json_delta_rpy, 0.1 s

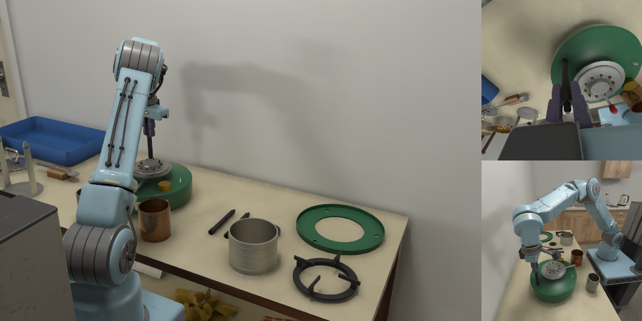R 582 282 170, 0 0 -100, -17 -99 0, 12. Camera -472 -569 668, 81 41 -41, 46 -89 1

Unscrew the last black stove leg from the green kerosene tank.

{"arm": {"position": {"x": -1.1, "y": -0.7, "z": 0.0}, "rotation": {"roll": 0.0, "pitch": 0.0, "yaw": 11.4}, "grip": 0.00}}
